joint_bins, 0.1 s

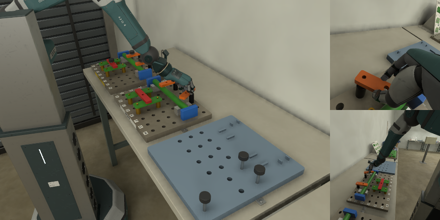R joints 104 61 89 -13 36, -72 -658 955, 30 -27 -92, -67 -74 0, 11, tips 16 30 124, 16 67 126, 6 45 63. Torso joints 814. Base. Camera -1080 -439 1529, 83 -10 -54, -15 -99 -6

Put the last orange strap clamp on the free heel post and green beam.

128 128 128 129 128 0 128 128 128 128 128 128 128 128 128 128 128 128 128
